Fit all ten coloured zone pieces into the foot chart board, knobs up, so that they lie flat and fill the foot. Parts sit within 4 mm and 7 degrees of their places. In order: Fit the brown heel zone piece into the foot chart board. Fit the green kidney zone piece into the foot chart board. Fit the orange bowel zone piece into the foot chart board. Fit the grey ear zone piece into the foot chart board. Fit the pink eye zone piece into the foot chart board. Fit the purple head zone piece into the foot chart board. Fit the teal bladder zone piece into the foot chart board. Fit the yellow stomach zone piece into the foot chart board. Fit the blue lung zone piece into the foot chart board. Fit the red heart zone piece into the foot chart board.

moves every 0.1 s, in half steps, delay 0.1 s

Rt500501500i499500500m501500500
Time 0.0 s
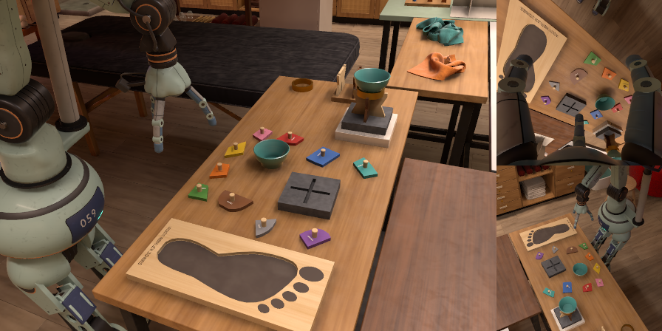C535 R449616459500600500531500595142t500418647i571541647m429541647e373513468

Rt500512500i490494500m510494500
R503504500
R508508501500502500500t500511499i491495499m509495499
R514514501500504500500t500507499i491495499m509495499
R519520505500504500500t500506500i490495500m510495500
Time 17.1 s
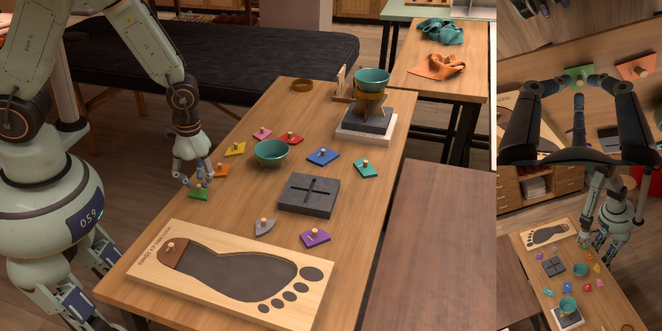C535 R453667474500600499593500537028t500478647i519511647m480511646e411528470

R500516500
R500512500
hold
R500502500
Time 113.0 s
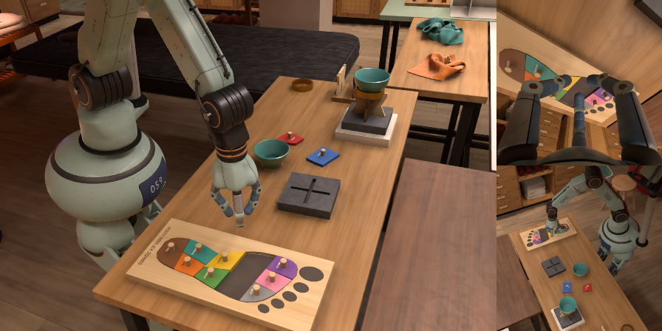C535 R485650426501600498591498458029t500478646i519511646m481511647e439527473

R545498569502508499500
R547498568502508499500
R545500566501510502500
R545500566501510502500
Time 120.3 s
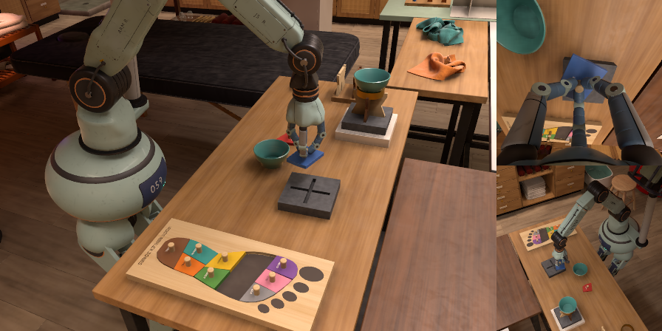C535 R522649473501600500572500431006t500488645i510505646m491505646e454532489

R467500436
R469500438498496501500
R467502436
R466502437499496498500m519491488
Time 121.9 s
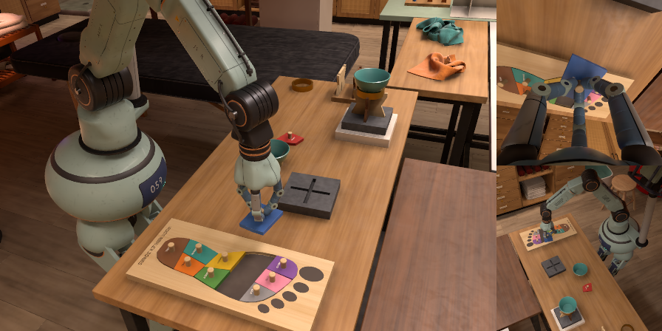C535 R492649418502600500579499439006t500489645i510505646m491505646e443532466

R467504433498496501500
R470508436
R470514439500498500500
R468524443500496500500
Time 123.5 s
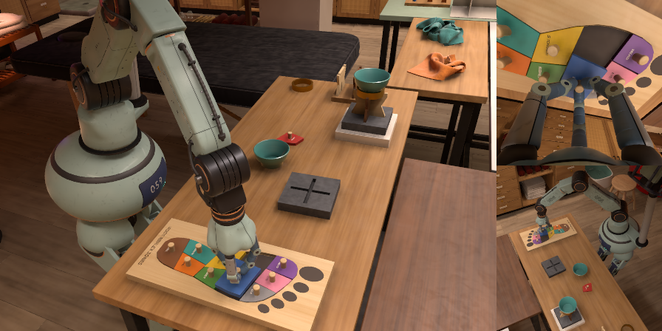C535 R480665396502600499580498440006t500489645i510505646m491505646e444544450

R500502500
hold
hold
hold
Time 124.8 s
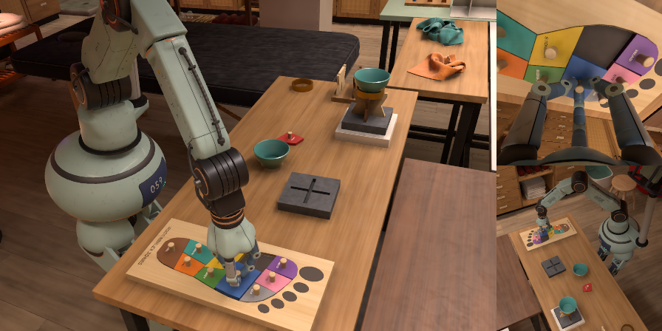C535 R480667395503600499580497440006t500489645i510505646m491505646e444545449

hold
hold
hold
R502502499
hold
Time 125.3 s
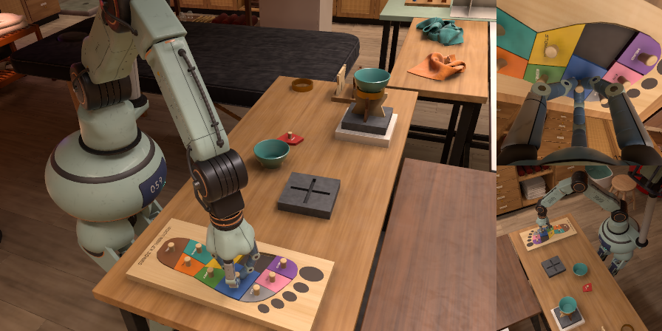C535 R480667395503600499580497440006t500489645i510505646m491505646e444545449

hold
hold
Rt500510494i485492491m514493491
Rt500504498i495497497m505497497
R502500499t500499500i501500500m499500500
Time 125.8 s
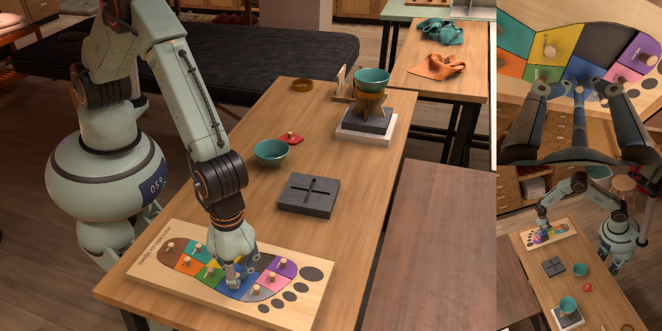C535 R480668395503600499580497440007t500488645i510505646m491505646e444545449

Rt500497500i503502500m497502500
R500500500t500495500i504503500m496502500
Rt500491500i508505500m491506500
hold
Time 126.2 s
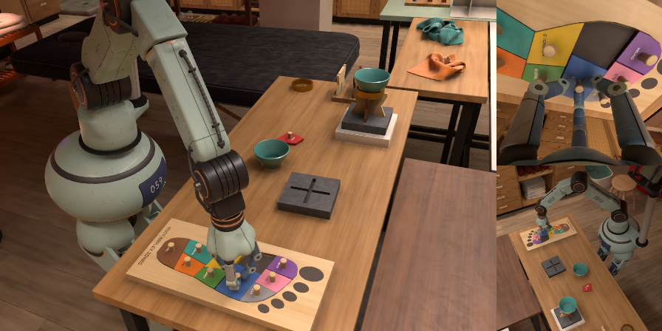C535 R480667395503600499580497440021t500481646i516509646m485509646e444545449

Rt500496501i504503501m495504501
Ri501501500
R500494500
R500484500
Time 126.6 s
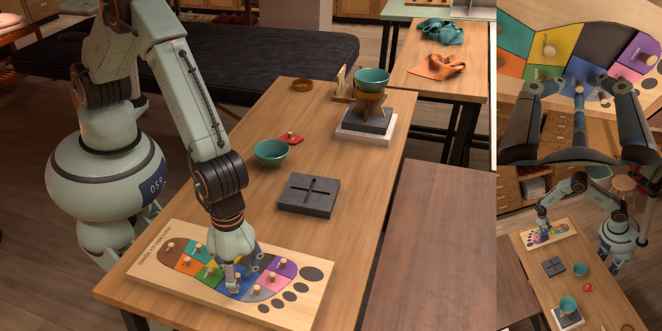C535 R480667395503600499580497440027t500478647i519511647m481511647e444545449

R500470500
R500464500
R500476500
R501490502t500499500
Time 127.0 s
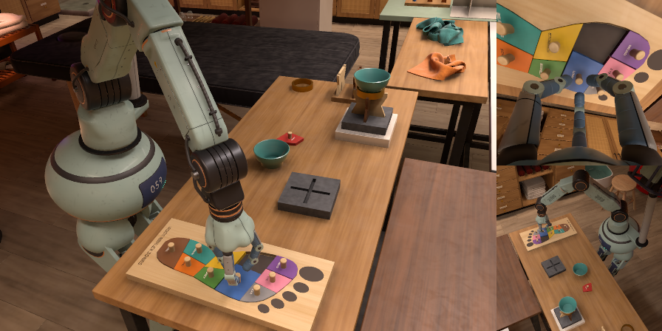C535 R480661395503600499580497440027t500479647i518511646m481511647e442542451

hold
hold
R499496498500498500500
R499488498
R500474500500496500500
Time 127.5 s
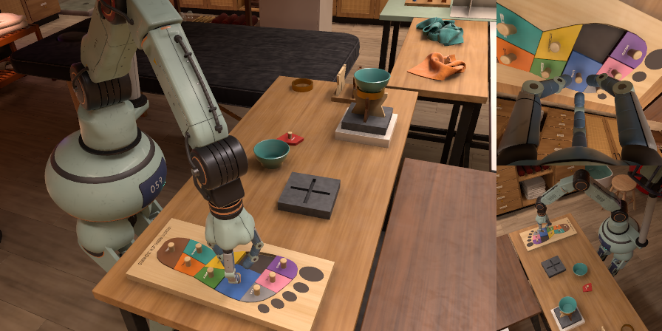C535 R480660395503600499581497441028t500478647i518511646m481511647e442541452

R500462503500492500500
R502450512500490500500
R506446526500488500500
R513458547500486500500
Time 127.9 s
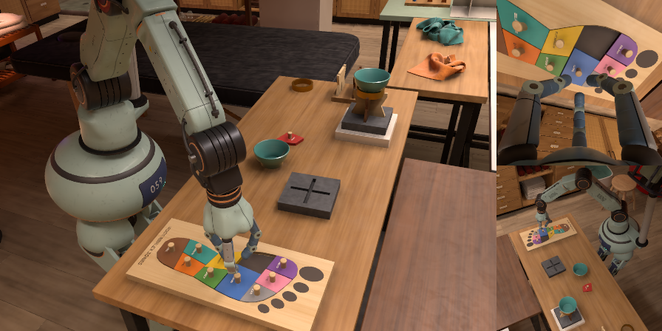C535 R481651397503600499584497446028t500478647i518511646m481511647e439536457

R519478563500484500500
R521490574501484502500
R520496577501486502500
R520500577500486500500
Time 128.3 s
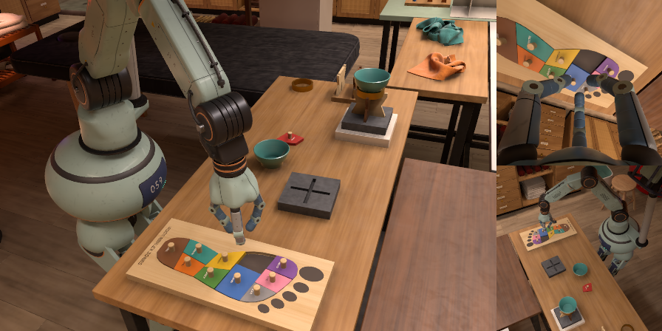C535 R484646411503600499590497456028t500478647i518511646m481511647e439530466

R522500576500486500500
R522498576500484500500
R522498573501484502500
R522498573501486502500
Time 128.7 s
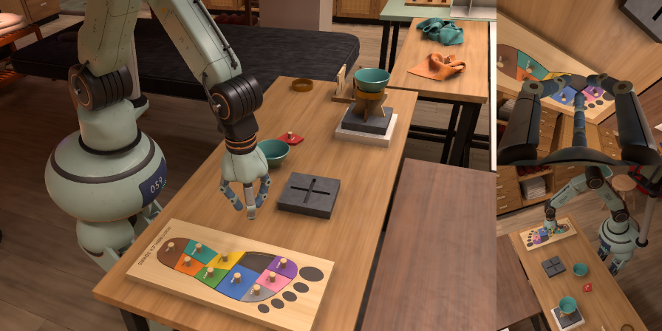C535 R489646427503600498594497466028t500478647i518511646m481511647e439527474

R519498573501486502500
R519500575500486500500
R520502577502486499500
R522500576503484500500
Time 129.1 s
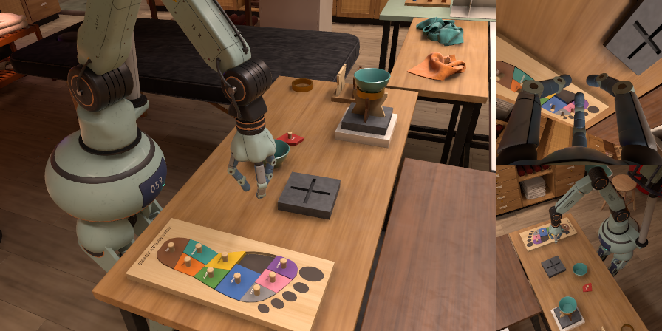C535 R493646444502600498597497476028t500478647i518511646m481511647e439524481

R522500576501484502500
R521500574500486500500
R522500576502486499500
R519500575503484500500
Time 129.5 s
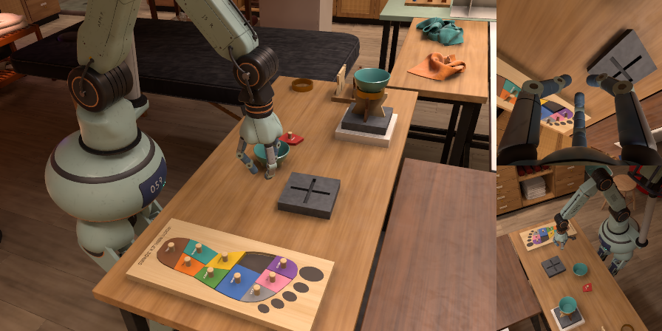C535 R498646460502600499599498487028t500478647i518511646m481511647e439523487

R519500575501484502500
R519500575500486500500
R520502577500486500500
R521500574503486500500
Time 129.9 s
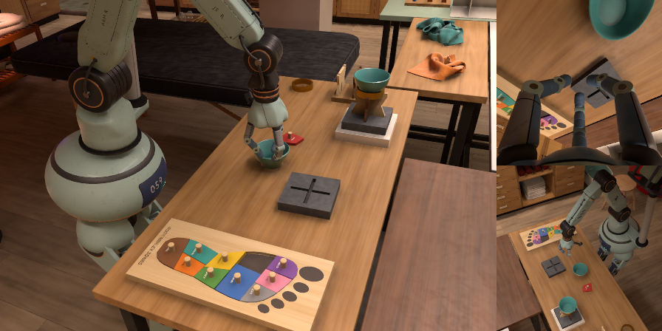C535 R502646477502600499600498499028t500478647i518511646m481511647e441523493

R522500573503486500500
R522502573501484502500
R522502576501484502500
R522500576502486499500
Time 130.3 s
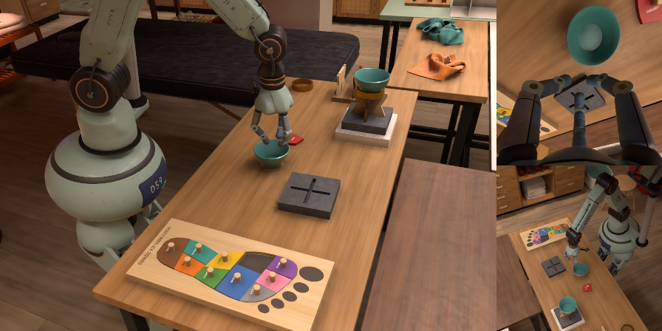C535 R507646493501600499599500510028t500478647i518511646m481511647e444524498

R522498576502486499500
R519500575501484502500
R521502574501486502500
R521504574502486499500
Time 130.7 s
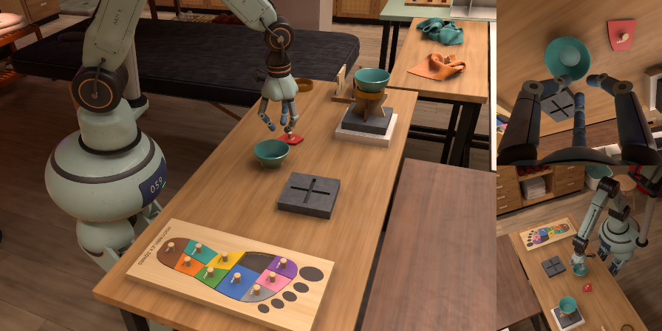C535 R511646510500600499598500521028t500478647i518511646m481511647e447526504

R522508576502484499500
R519516573501484502500
R518526568501486502500
R515542555502488499500
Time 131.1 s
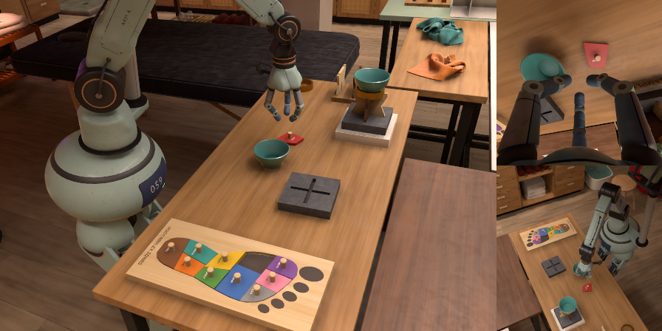C535 R515649526500600499595500532028t500478647i518511646m481511647e453530510

R513554541502490499500
R506552523
R503544510
R501528502
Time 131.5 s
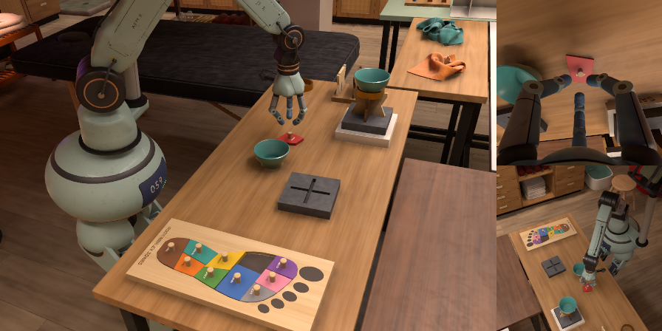C535 R518660533500600500593500537028t500478647i518511646m481511647e460536514

R500518497
R500516497
R500520500
R501522502
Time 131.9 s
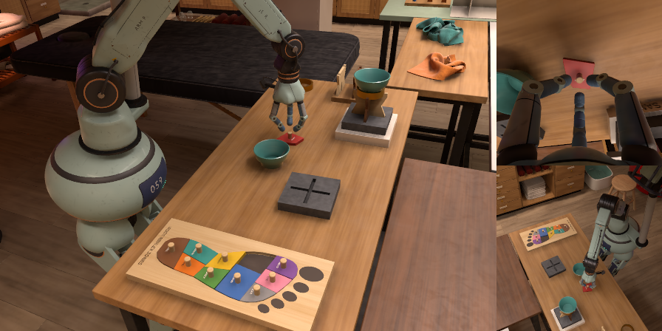C535 R518664533500600500593500537028t500478647i518511646m481511647e462538515

R500522500
R499518498
R499516498
R500512500
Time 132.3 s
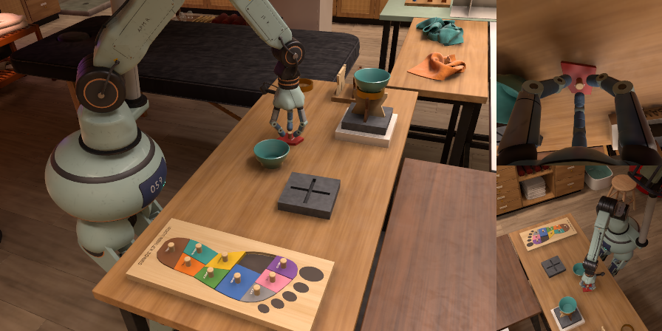C535 R518669533500600500593500537028t500478647i518511646m481511647e464540515

R500508500
hold
hold
hold
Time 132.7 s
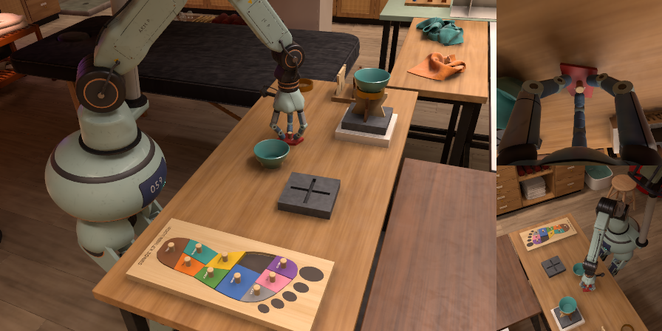C535 R518670533500600500593500537028t500478647i518511646m481511647e464541515

Rt500505500i496498500m505497499
hold
Rt500505500i496498500m505497500
Rt500505500i496498500m504497500
Rt500505500i496498500m504497500
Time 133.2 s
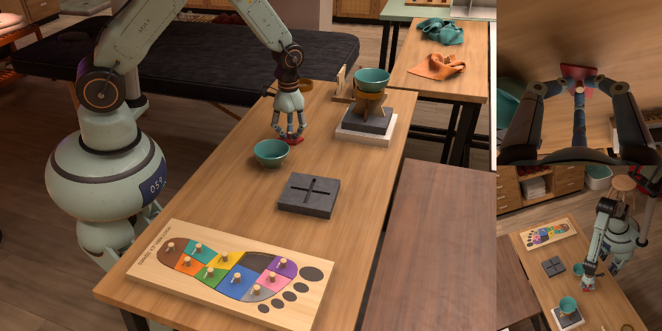C535 R518670533500600500593500537017t500484647i514509646m486508647e464541515

Rt500505500i496498500m504497500
Rt500505500i496497500m504497500
Rt500505500i498499500m501500500
Rt500505497i493496496m507496496
Rt500511493i486492490m515492490
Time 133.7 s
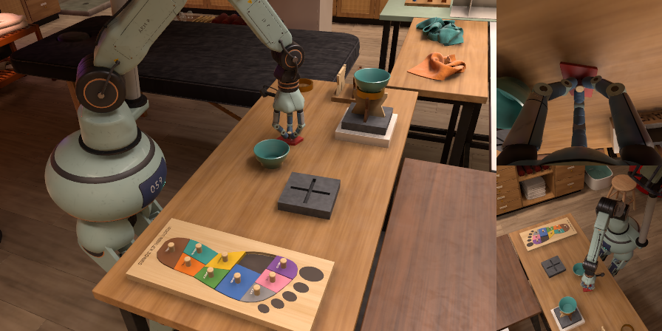C535 R518670533500600500593500537010t500489647i512507647m489507647e464541515

Rt500515490i480488485m521488485
Ri481489487m520489486
Rt500513492m519489487
Ri482490488
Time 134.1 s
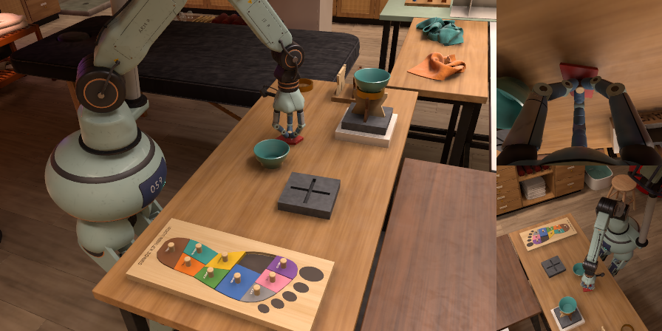C535 R518670533500600500593500537006t500490645i510506645m490506646e464541515

hold
hold
R500496500
R502488499
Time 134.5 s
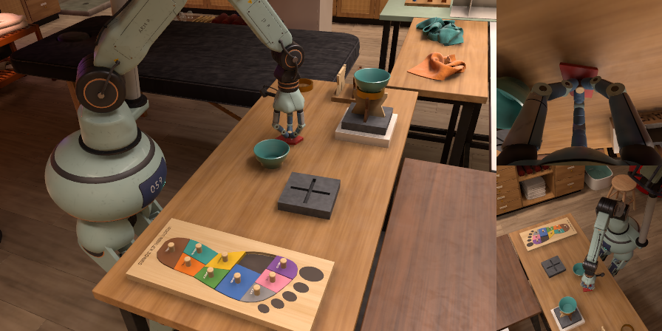C535 R518670533500600500593500537006t500490645i510506645m490505646e464541515

R500476500
R500466500
R500452500500502500500
R499442498500506500500
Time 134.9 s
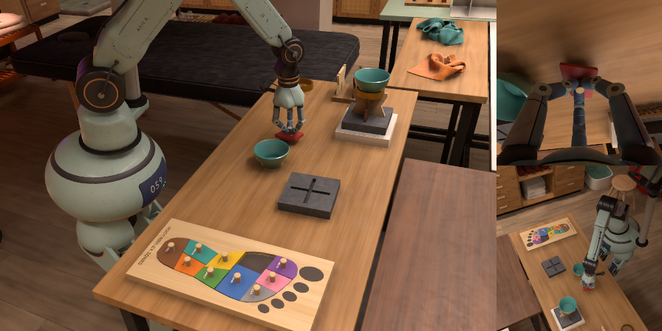C535 R518664533500600500593500537006t500490645i510506645m490505646e460537514

R496442498500518500500
R496444495501528502500
R497450487500532503500
R496454477498534501500
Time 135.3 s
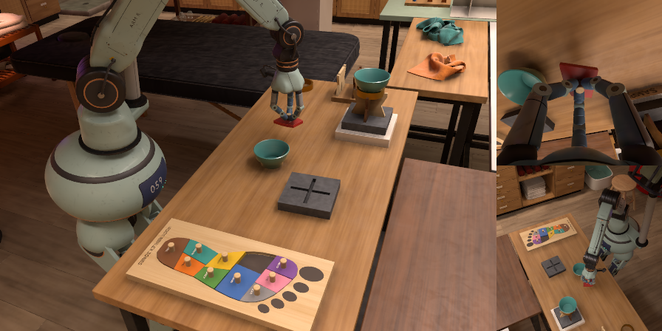C535 R517650532500600500598500519006t500490645i510506645m490505646e454531512

R494466465500534500500
R491476455500534500500
R490486448500534500500
R489492447500534500500
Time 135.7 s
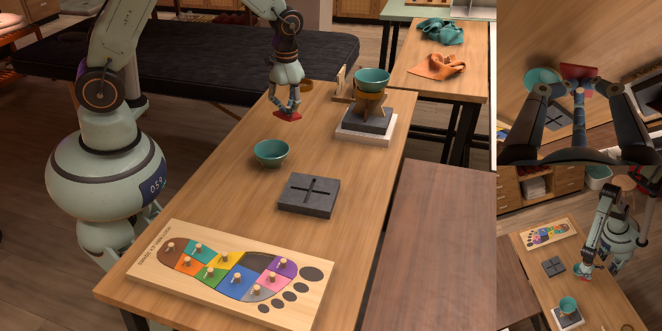C535 R516645524500600500600500497006t500490645i510506645m490505646e449527508

R488496445501532502500
R485498445500532503500
R486498446498534501500
R487498448498534501500
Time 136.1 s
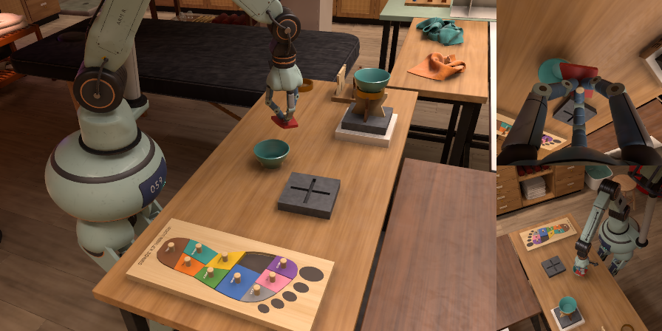C535 R513644512500600501596501472006t500490645i510506645m490505646e446526503

R490500448500532500500t500513493i482491488m520490487
R491500445500532500500
R488500445498534501500
R486500446498534501500
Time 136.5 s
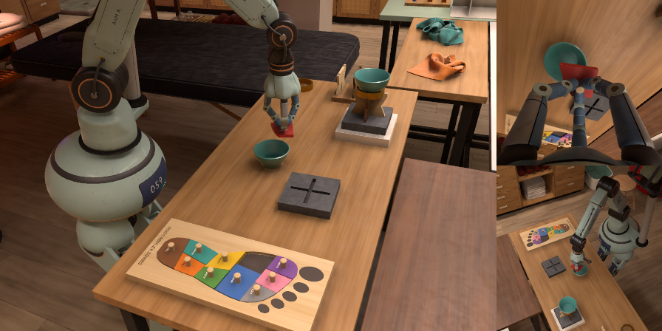C535 R511644500500600501586501449006t500490645i510506645m490506646e444525499

R487500448500534500500
R489500447500534500500
R488500445498532501500
R486500446498532501500
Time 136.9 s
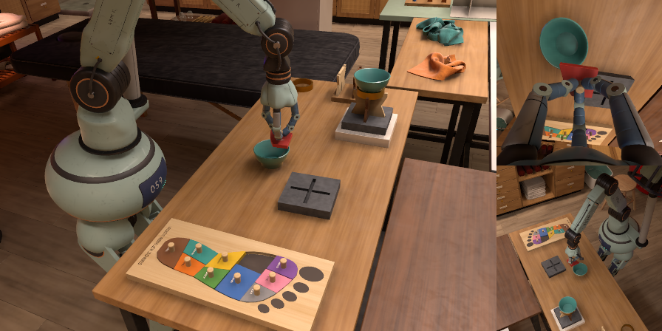C535 R508644489500600501570501429006t500490645i510506645m490506646e443524495

R487500448498534501500
R489500447498534501500
R487500448500532500500
R486500449499534498500
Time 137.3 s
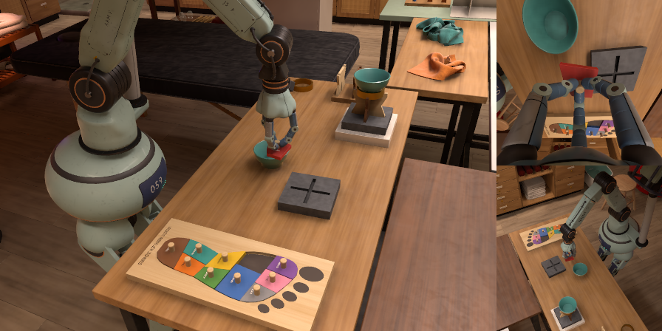C535 R505644477499600501550502414006t500490645i510506645m490506646e442524491

R487498448497534500500
R489498447498534501500
R489500447498532501500
R489500447498532501500
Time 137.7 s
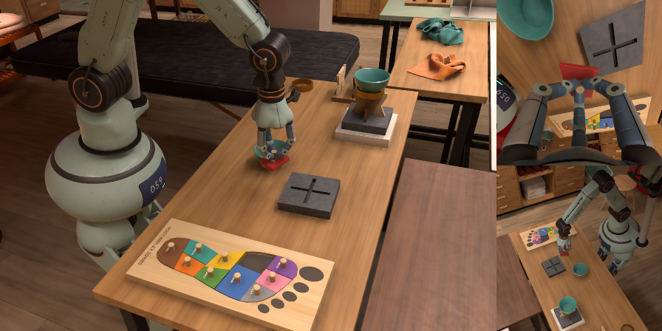C535 R503644466499600501526501404006t500490645i510506645m490506646e441524487

R489500447500534500500
R487500448500534500500
R487500448498532501500
R487500448498532501500
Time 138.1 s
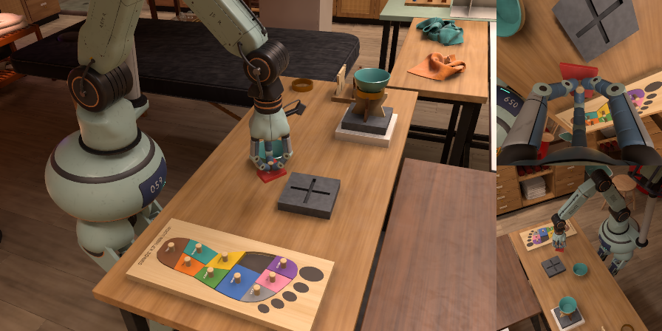C535 R500644454499600501501501400006t500490645i510506645m490506646e441525483

R487502448498532501500
R486502446498534501500
R488500445500534500500
R489498444500534500500
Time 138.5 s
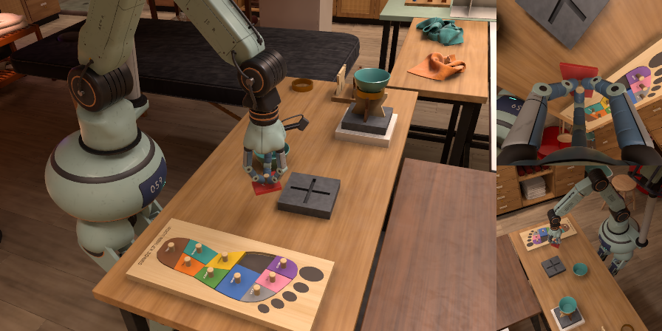C535 R497644442499600501476501403006t500490645i510506645m490506646e442527478

R489500447498532501500
R487500448498532501500
R489502449498534501500
R489502449498534501500
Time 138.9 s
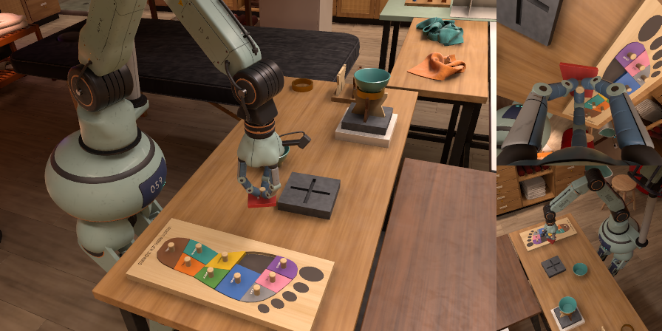C535 R495644429499600502450501414006t500490645i510506645m490506646e442529473

R487506451500532500500
R487508448500532500500
R487514448498534501500
R487524451498534501500
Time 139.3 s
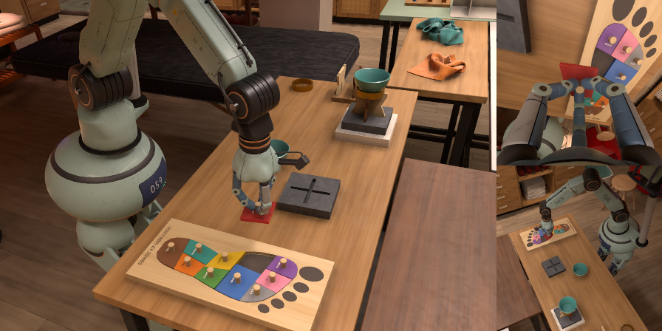C535 R492645419499600502432501427006t500490645i510506645m490506646e443532466

R491532458498532501500i481492488m521491486
R492542465498532501500
R495550475497522500500
R496556483499510498500
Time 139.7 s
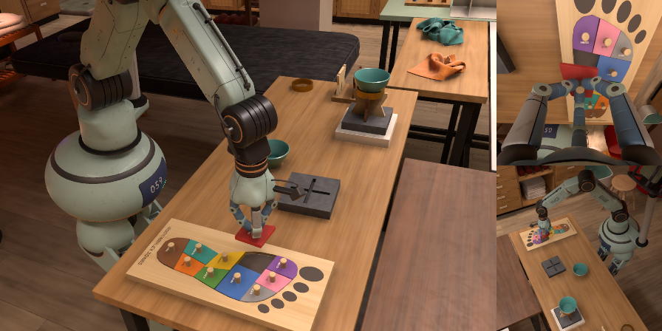C535 R490653411498600502417500445006t500490645i510507645m491506646e446538460

R497550490500504500500
R499540496
R500526500
R501514502
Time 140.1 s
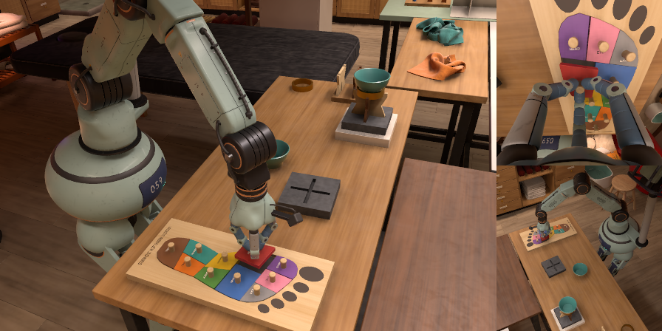C535 R490663409498600502415499447006t500490645i510507645m491506646e449543456

R501506502
Rt500512494m521490486
hold
hold
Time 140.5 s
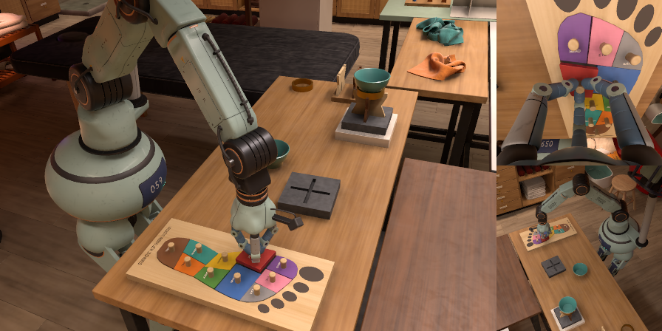C535 R490665409498600502415499447006t500490645i510507645m491506646e449543456

R502500499499500498500
R502502499497498497500
R502502499
hold
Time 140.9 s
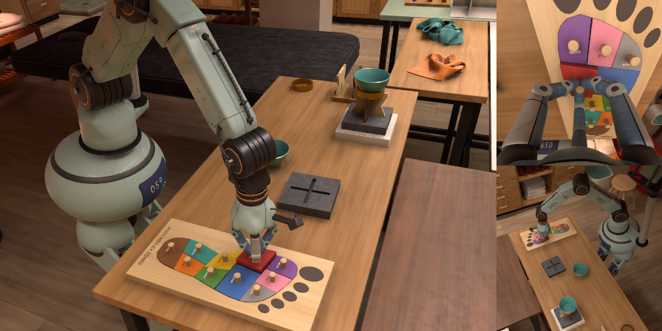C535 R490665409500600501415500447006t500490645i510507645m491506646e449543456

hold
hold
R500500500500498500500
hold
R501504502500498500500
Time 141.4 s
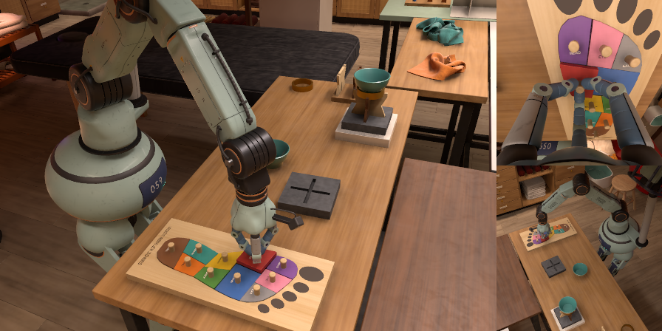C535 R490665408500600501416500446006t500490645i510507645m491506646e449543456

R501508502
R501510502
R500508500
R502508499
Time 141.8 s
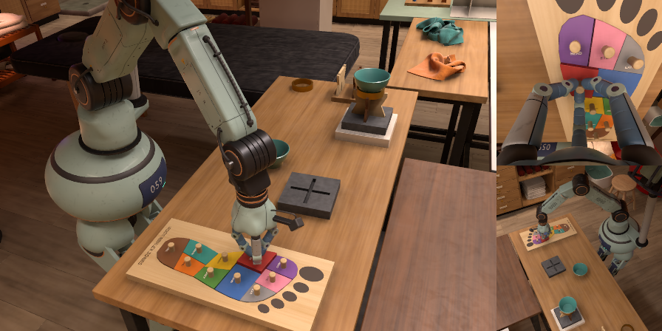C535 R490667409500600501416500445006t500490645i510507645m491506646e449544456

hold
R500502500
hold
hold
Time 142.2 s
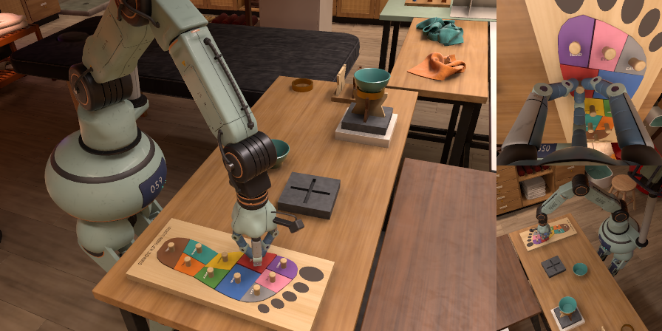C535 R490667409500600501416500445006t500490645i510507645m491506646e450544455

hold
R500502500
hold
R500502500
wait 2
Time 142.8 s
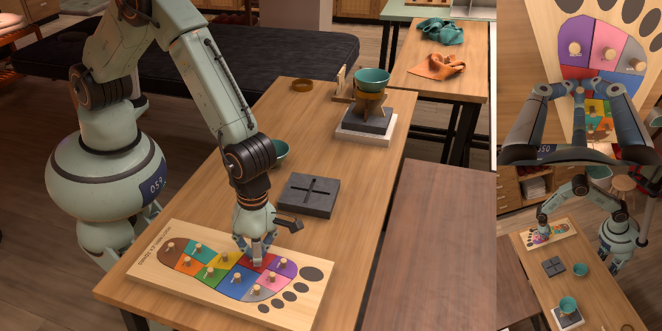C535 R490668409500600501416500445006t500490645i510507645m491506646e450544455

Rt500509495i486493492m516492490
Rt500503498i495498497m506497497
Rt500499500i501501500m499501500
Rt500497500i502502500m497502500
Rt500495500i504502500m496502500
